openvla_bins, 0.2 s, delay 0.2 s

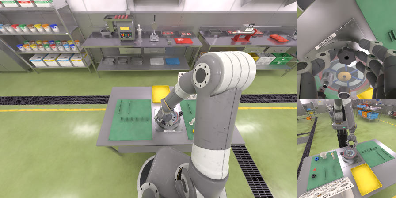R 126 194 850, 0 60 80, -79 -49 37, 50, tips 0 -37 176, 30 35 178, 0 36 178, -30 35 178. Base. Camera 911, 0 -60 -80

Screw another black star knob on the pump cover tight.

128 128 128 126 79 64 83 128 128 128 128 128 128 128 128 128 128 128 128 128 128 128
